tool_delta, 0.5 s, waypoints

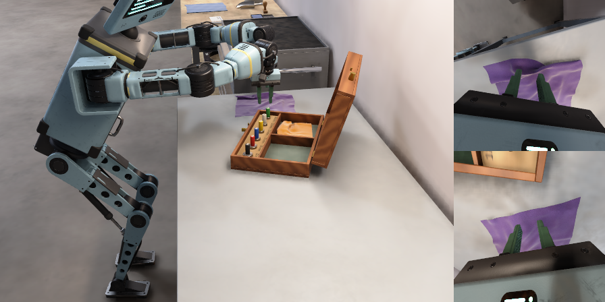R 123 735 1816, 0 100 9, -100 0 -5, 32. L 126 736 2002, -4 100 -8, 92 0 -39, 32. Base. Camera 794, -2 47 88, 100 4 0

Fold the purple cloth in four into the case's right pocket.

R500500505500500500496 L502499502499494500495 B500500500
